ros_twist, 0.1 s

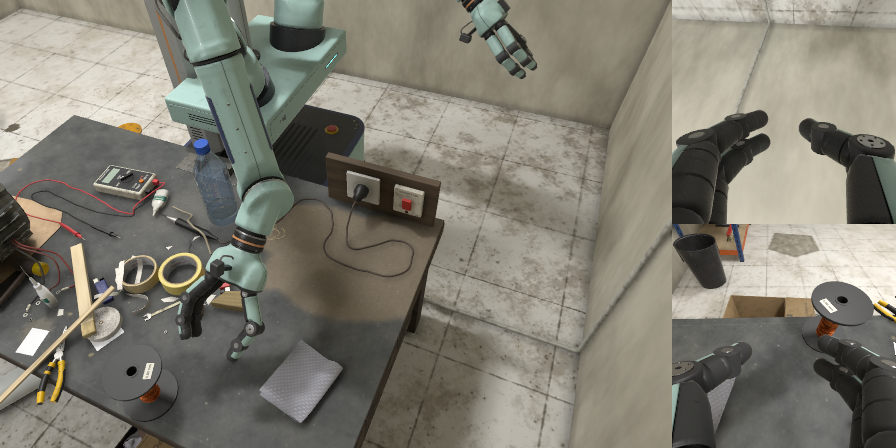R 369 -790 519, -8 -76 -65, -99 10 0, 74, tips 0 -49 177, 15 47 178, -15 47 178. L 737 52 673, 78 -24 -58, 8 96 -28, 34, tips 0 29 177, 15 -27 178, -15 -28 178. Camera 776 -1068 1305, -30 59 -75, 91 41 -4

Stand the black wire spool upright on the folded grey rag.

right_twist: {linear: {x: -0.218, y: 0.019, z: -0.012}, angular: {x: -0.32, y: 0.01, z: 0.02}}
right_gripper: {position: 0.074}
right_thumb: {thumb_x: 0.000, thumb_y: 0.000, thumb_z: 0.000}
right_index: {index_x: 0.000, index_y: 0.000, index_z: 0.000}
right_middle: {middle_x: 0.000, middle_y: 0.000, middle_z: 0.000}
left_twist: {linear: {x: 0.000, y: 0.000, z: 0.000}, angular: {x: 0.00, y: 0.00, z: 0.00}}
left_gripper: {position: 0.034}
left_thumb: {thumb_x: 0.000, thumb_y: 0.000, thumb_z: 0.000}
left_index: {index_x: 0.000, index_y: 0.000, index_z: 0.000}
left_middle: {middle_x: 0.000, middle_y: 0.000, middle_z: 0.000}
